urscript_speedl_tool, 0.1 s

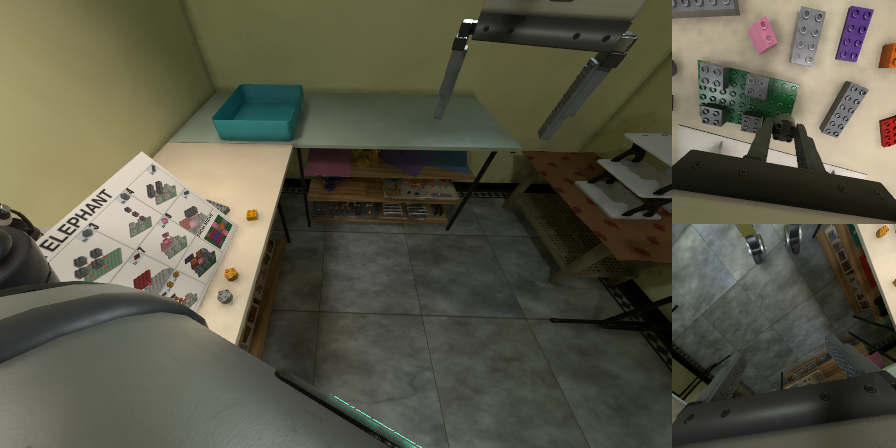R 193 126 279, 0 100 0, -91 0 42, 110. L -620 495 255, 0 100 1, 0 -1 100, 30. Base. Head 25 50. Camera 1345, 0 77 64, 100 0 0

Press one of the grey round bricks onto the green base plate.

speedl(in_tool([0.000, 0.000, 0.000, 0.00, 0.00, 0.00]), a=5) # right
rq_move(0) # right
speedl(in_tool([0.006, 0.002, 0.029, 0.00, 0.00, 0.00]), a=5) # left
rq_move(209) # left
set_base([0.000, 0.000, 0.00])
set_head([0.00, 0.00])
